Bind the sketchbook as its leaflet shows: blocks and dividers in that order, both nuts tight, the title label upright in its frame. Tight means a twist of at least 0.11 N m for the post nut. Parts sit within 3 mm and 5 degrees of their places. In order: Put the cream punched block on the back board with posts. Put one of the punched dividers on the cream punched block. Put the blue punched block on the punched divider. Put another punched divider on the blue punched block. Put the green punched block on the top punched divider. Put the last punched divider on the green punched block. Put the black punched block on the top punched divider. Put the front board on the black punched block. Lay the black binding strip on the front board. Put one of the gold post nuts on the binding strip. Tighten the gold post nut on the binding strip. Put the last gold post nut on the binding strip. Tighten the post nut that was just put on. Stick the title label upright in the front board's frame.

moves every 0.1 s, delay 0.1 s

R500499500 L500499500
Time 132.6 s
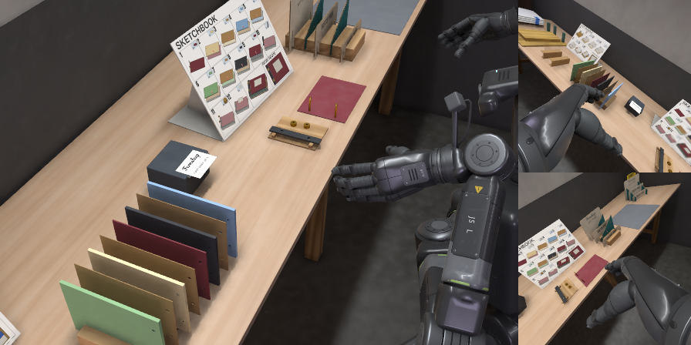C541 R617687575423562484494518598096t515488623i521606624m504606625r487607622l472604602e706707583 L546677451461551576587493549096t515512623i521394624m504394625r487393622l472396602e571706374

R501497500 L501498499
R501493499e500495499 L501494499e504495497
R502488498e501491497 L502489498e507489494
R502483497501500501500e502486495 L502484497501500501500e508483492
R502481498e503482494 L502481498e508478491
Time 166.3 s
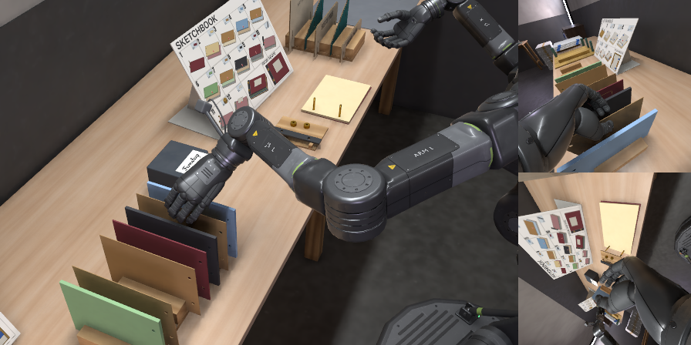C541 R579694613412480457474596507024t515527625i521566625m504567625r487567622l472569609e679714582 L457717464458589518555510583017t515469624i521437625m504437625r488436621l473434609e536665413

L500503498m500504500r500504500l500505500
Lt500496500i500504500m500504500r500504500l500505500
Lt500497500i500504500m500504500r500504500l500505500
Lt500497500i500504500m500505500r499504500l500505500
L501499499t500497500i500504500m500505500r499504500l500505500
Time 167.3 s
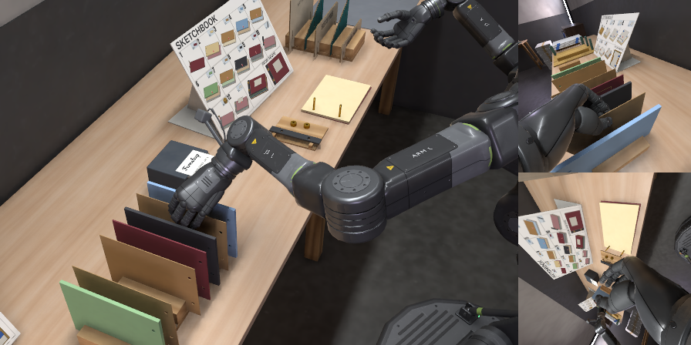C541 R579694613412480457474596507024t515527625i521566625m504567625r487567622l472569609e679714582 L456721464458589517555510583000t515462625i521446626m504448625r487449621l472447609e536666413

L501468500t504470485i499516492m501508496
R504499500 L502455500t503473486r501504498
L502446501
R502499500 L502443501r501505497e499489499
L503444502e498490502
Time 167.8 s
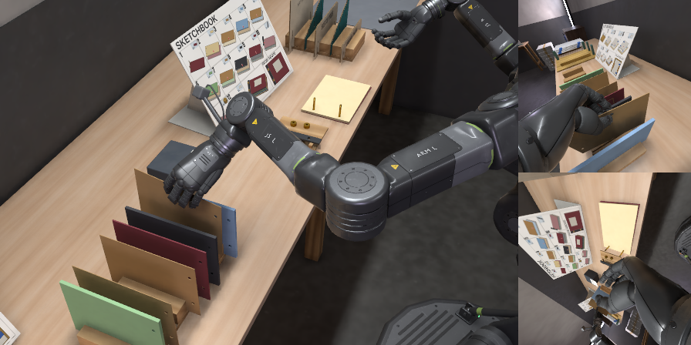C541 R580694613412480457474596507024t515527625i521566625m504567625r487567622l472569609e680714582 L456704464458589518555510583000t518459623i527448625m504449625r487451622l472450609e536663412

L505446506501500499500
L511453513502502497500
L519468524505505494500i492516492
L525484534508508490500
L530494540510509488500
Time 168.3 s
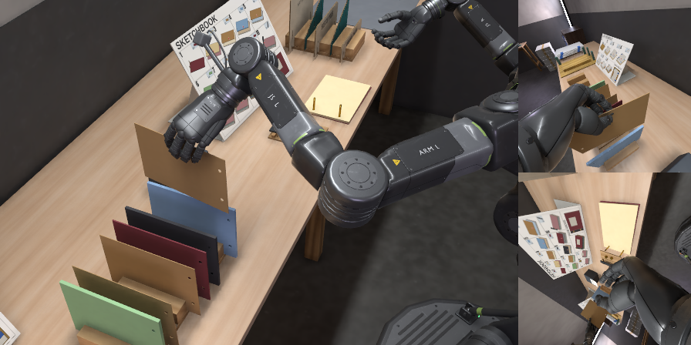C541 R579694613412480457474596507024t515527625i521566625m504567625r487567622l472569609e679714582 L460680469463590522558504581000t518459623i528448624m504449624r487451621l472450609e534660415

L531498542510509488500
L532500542510509489500
L532501542510510489500
L531502541510509488500t500472486i492516492r502506497e494500515
L532502542510509488500
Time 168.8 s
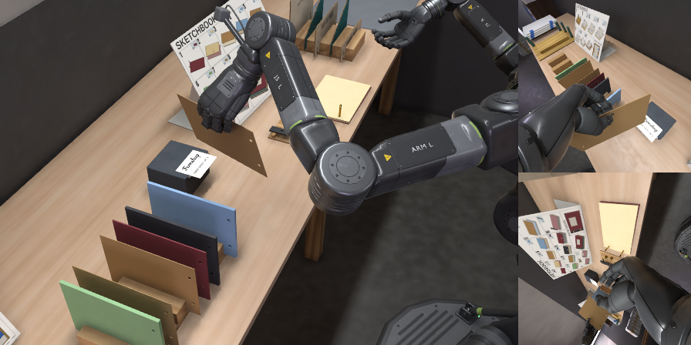C541 R579694613412480457474596507024t515527625i521566625m504567625r487567622l472569609e679714582 L477679491487590542569478569000t518460623i528449624m504450624r487451621l472450609e531661423

L531501542510509488500
L532502543510510488500i500517492r500501499
L532502543510510488500
L531502543509509489500t500475487i503516493r499498501
L531502543509509489500
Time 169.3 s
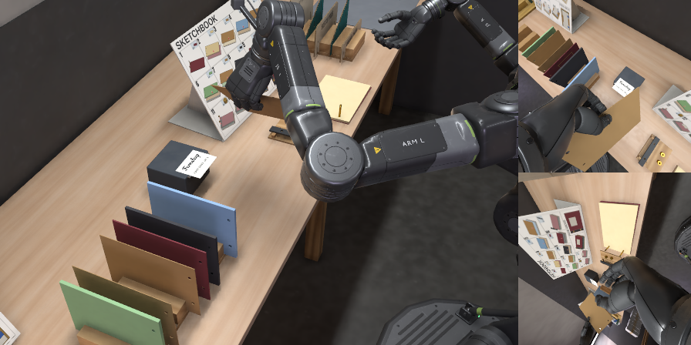C541 R579694613412480457474596507024t515527625i521566625m504567625r487567622l472569609e679714582 L494681515514581557571451551000t517457623i516446625m504450624r489455619l472450609e528664433

L532502543510509488500
L532502543510509488500t497475487i495518491r501504498
L532503542510509489500
L532503543510509489500e500511524
L531502543510509488500e501511525
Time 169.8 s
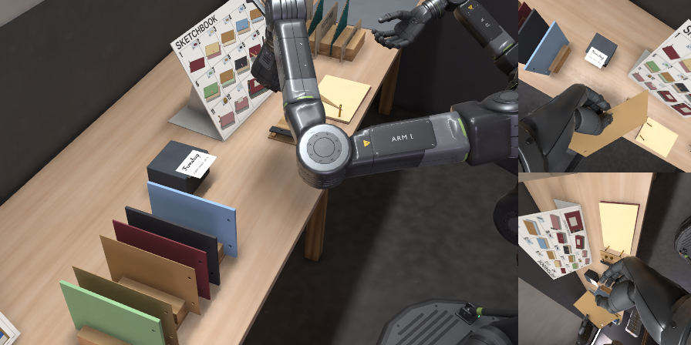C541 R579694613412480457474596507024t515527625i521566625m504567625r487567622l472569609e679714582 L511682537540565565565430530000t519458623i524447625m504449625r488452621l472450609e526669446

L531503544510509488500e502512528
L531504543510509489500e503513529
L532503543510509489500t496475487r501504498
L533503543510509489500
L533503544510509488500
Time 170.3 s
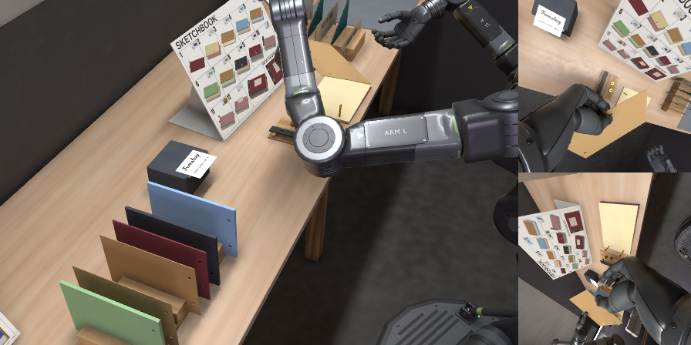C541 R579694613412480457474596507024t515527625i521566625m504567625r487567622l472569609e679714582 L527683560562543566552415507000t519458623i524447625m504450625r488452620l472450609e528675461

L530503542509508489500
L525502534508507491500
L519502524506505494500
L510500512503502497500t495475488r500505497
L504499504501501499500
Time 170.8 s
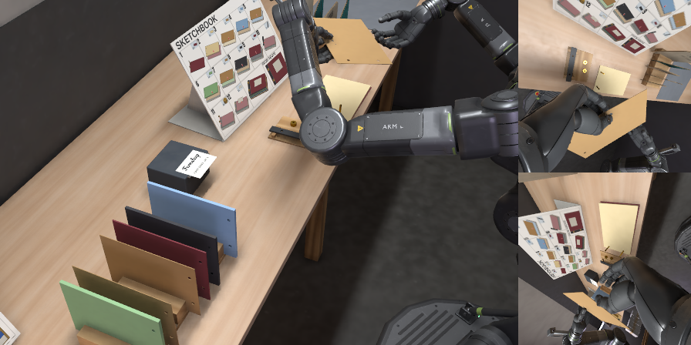C541 R580694614412480457474596507024t515527625i521566625m504567625r487567622l472569609e679714582 L542685580576521561536407488000t518458623i524447625m504450625r489452620l472450609e533682476

hold
L501499499
hold
Lt495475487r501505497
hold
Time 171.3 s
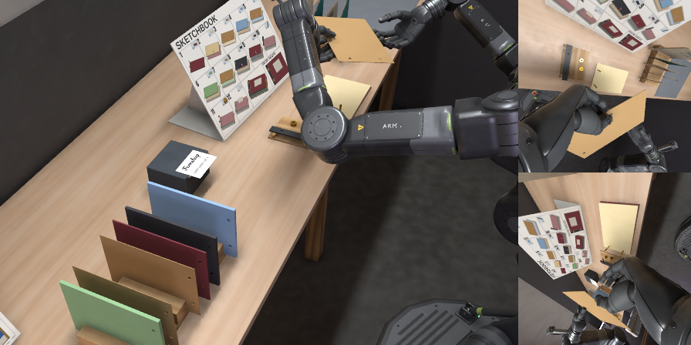C541 R580694613412480457474596507024t515527625i521566625m504567625r487567622l472569609e680714582 L543685581577520560535407486000t518458623i524447625m504450624r488453620l472450609e533682477

hold
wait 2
R501498499 Lt494475488i496518491r501506497
R500498498 L501499498
hold
Li501516493r502505498
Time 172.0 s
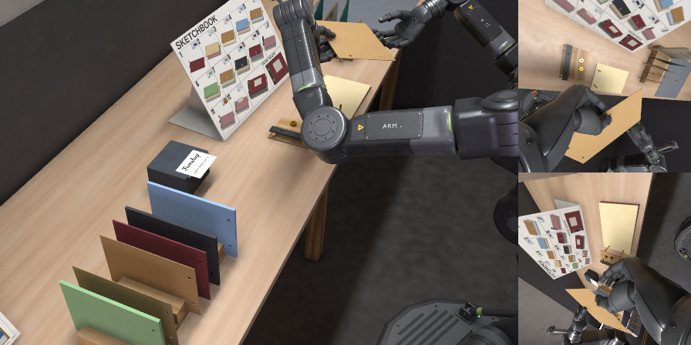C541 R580694613412480457474596507024t515527625i521566625m504567625r487567622l472569609e679714582 L543685581577520560535407486000t516458623i519446625m504450624r488455619l472450609e533682477

hold
hold
R494497497500500499500e491498500 Li499518492m501505497r500503498
R485495493499499497500m500499500e484495501
R480494490e482493501
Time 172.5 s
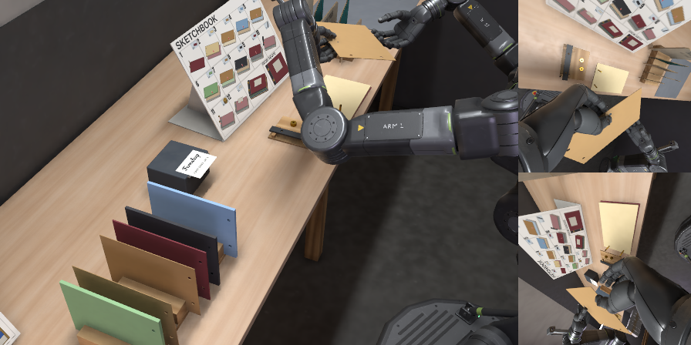C541 R579694613412480457475596507024t515527625i521566625m504567625r487567622l472569609e678714582 L543685581577520560535407486000t516458623i521446625m504450624r489455619l472450609e533682477

R481495490500499498500t500501500i500499500r500499500l500499500e484494500 Lt495474487i496518491r501506496
R483495490e486495499
R485496491t500502500i500499500m500499500r500498500 Li497517492m499505498
R490496494t500506500i500495500m500495500r500494500l500495500 Lt498474487i501515493r501504498
R496499497i500495500m500495500 Li502514494
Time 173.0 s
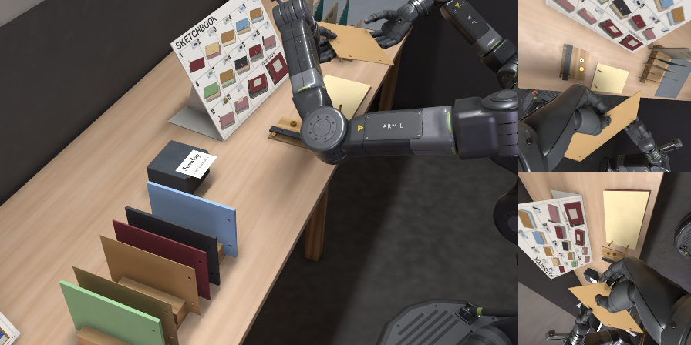C541 R568692608412483456478597506022t515528625i521565625m504566625r487566622l472568609e670711582 L543685581577520560535407486000t513459624i518447625m505450624r488455619l472450609e533682477

Rt500505500i500494500m500494500r500494500l500495500
Rt500505500i500494500m500494500r500494500l500495500 Li498517492m501506496
Rt500505500i500494500m500494500r500494500l500495500 Li500516492
Rt500505500i500494500m500494500r500494500l500495500
Rt500505500i500494500m500494500r500495500l500495500 Lt499473487i495517492m500505498r501506496
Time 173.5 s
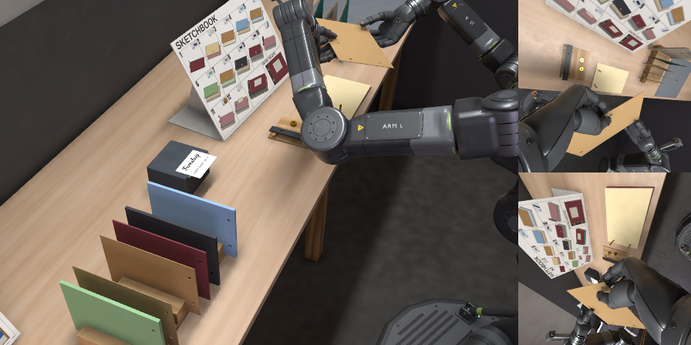C541 R567692608412483456478597506005t515537625i521557626m504556626r487556622l472560609e670711582 L543685581577520560535407486000t514460624i524448625m504450624r489453620l472450609e533682477

Rt500504499i500497499m500499499r500498499l500494500
Rt502514494i499493496m500497497r501496498l500494500 Lt500474488i494516492m500504498r501506496
Rt503525488i499487493m501494496r501496498 Lt500488496i500507497m501502499r500502499
R501499500t504531484i499484491m501492496 Lt501501500i503501499m500500499r500499501
Rt504529485 Lt501501500i502500500m500499500r500498501l500499500
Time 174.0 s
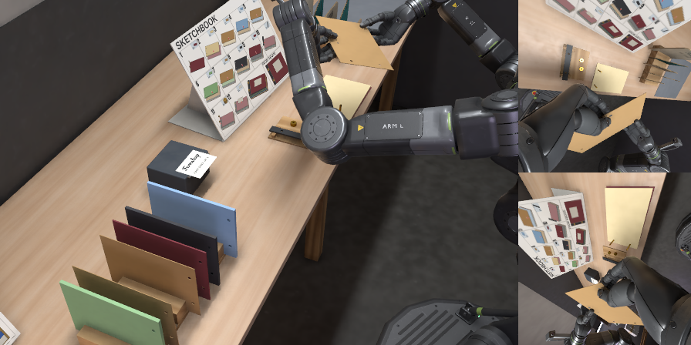C541 R567692607412483456478597506000t515541624i521552625m504553624r487553622l472551609e670711582 L543685581577520561534407486000t513461624i523449625m504450625r489453619l472450609e533682477

Rt504528486l501499500 Lt500502500i502499500m500498500r500497500l500498500
Ri503482492 Li501499499m500497500r500497500l500497500
Lt499503499i500496499m500493500r500494501l500495500
Lt500508499i500489500m500489500r500492500l500486500
Lt501508500i498489501m500490501r499491501l500489500
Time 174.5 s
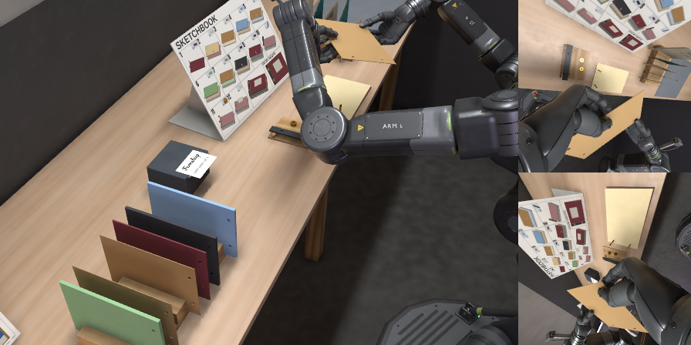C541 R567692608412483456478597506000t516542623i520553625m505552624r488551621l473550609e670711582 L543685581577520560534407487004t514465624i526445624m504446624r489448620l472447609e533682477

Lt501504501i497494501r499490501
Li497498501m500497501l500496500
R504499500 L497498496t501500500i497499500m500498500r500495501l500496500
R507500502 L491496492i498500500m500499500r500498500l500498500
R509507507500503499500 L487495488t500502500i499499500m500498500r500498500l500498500
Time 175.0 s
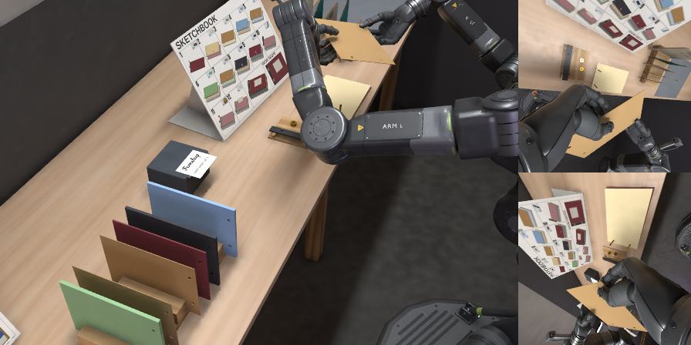C541 R567692608412483456478597506000t516542623i521553625m505552624r488551621l473550609e670711582 L542685580577520560535407486021t515471625i522435626m504436625r488436622l472434609e533682477

R510515514502507498500 L486495487
R512525521503512496500 L494500492499501501500i500499500
R514533526504515495500t501527486i499482492 L506507499498502502500r500499500l500499500
R515537529505517494500e515512493 L517515506495504505500
R516538531506517493500e513511492 L524522508493505507500
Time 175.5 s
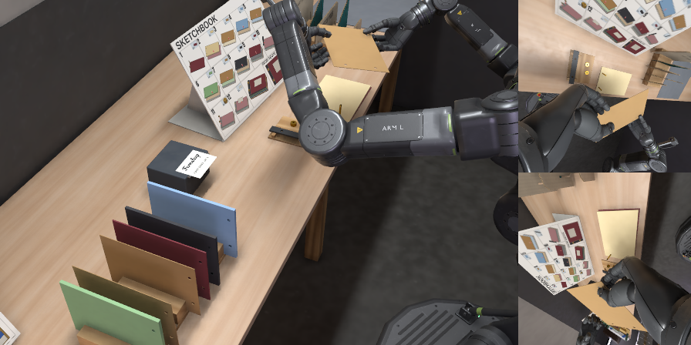C541 R572702617405489469484598513000t516542623i520553625m505552624r488551621l473550609e677715581 L538685576578522559536407487024t515473625i521434625m504434625r488433622l472432609e532681474

R516538531505518493500 L528525509492506508500
R515537530505518494500 L528526509492506508500
R514537529505517494500 L528526509492507508500
R514537529505517494500 L527526509492507508500
R512531525504515494500 L527526508492506508500
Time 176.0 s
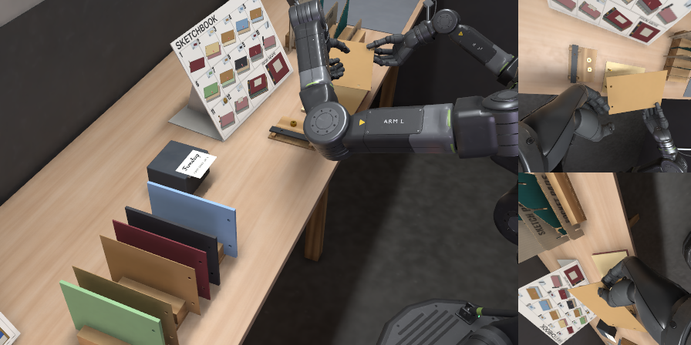C541 R580723634400502499502597525000t516542623i519553625m505552624r488551621l473550609e683720577 L551699581579540546547412495024t515473625i521434625m504434625r488433622l472431609e535683482

R509523518503511496500 L528526509492506508500
R505512510502507498500e495503495 L528526509493506508500
R502505504 L527526508493506508500
R501501500 L523522507493505507500e511498520
L518517506494504505500
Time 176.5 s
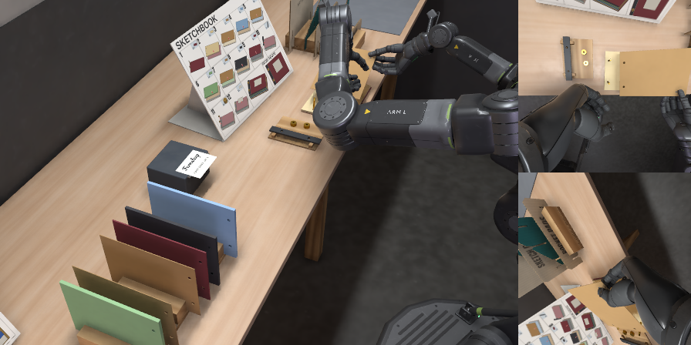C541 R584734644402508517512595528000t516542623i519553625m505552624r488551621l473550609e683721574 L565714585577556531559419501024t515473625i521434625m504434625r488433622l472431609e541684492

L512510503497503503500
R500498499 L506505500
L502501499500500501500
hold
hold
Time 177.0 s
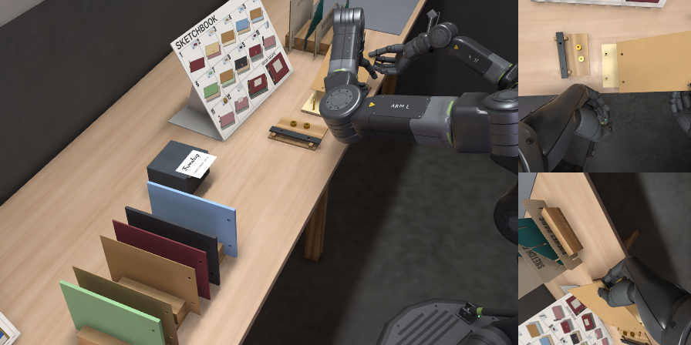C541 R584735644402508517512595528000t516542623i519553625m505552624r488551621l473550609e683722574 L571720587575562524563422503024t515473625i521434625m504434625r488433622l472431609e544684497

Rt501527487i500481491
hold
hold
R497500493499501500500
R495501487497502500500
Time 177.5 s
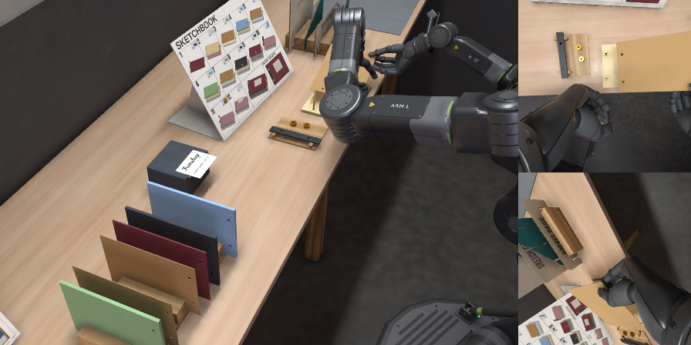C541 R584735644402508517513595528000t516542624i520553625m505552624r488551621l473550609e683722574 L571720587575562524563423503024t515473625i521434625m504434625r488433622l472431609e544684497

R493503483496502500500
R492503482495502500500
R492506483495502500500
R493508484495502500500
R496508488497502500500
